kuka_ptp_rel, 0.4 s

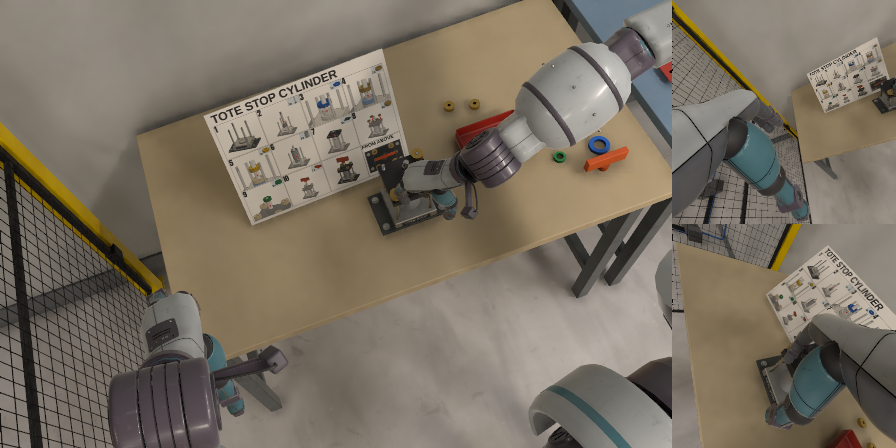R joints 128 29 -115 118 52 -52 74, 644 74 151, 0 0 -100, 84 54 0, 51, tips 21 7 153, 22 103 155, 9 54 93. L joints 42 84 43 114 94 -112 22, 433 551 595, 0 0 -100, -100 0 0, 119, tips 21 14 152, 30 -130 154, 6 -130 154. Torso joints 445. Base. Camera 121 445 1350, 44 -14 -89, -52 -85 -12

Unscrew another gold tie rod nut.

R: PTP_REL {A1 -0.74, A2 -0.82, A3 -0.12, A4 -4.88, A5 2.41, A6 2.59, A7 -3.96}
R: GRIP(53.4)
R: SET_index({index_x -0.5, index_y 3.3, index_z -0.1})
L: PTP_REL {A1 -0.18, A2 -0.80, A3 0.04, A4 0.35, A5 -0.50, A6 -0.39, A7 -0.13}
SET_torso({t1 4.0})
